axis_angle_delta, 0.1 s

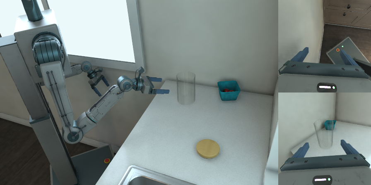R 573 -299 1051, 94 -8 -33, -9 -100 0, 110. L 308 199 811, 35 -26 -90, -67 -74 -5, 110. Camera 171 -1330 1798, 20 79 -57, 94 -33 -12

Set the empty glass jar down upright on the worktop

done
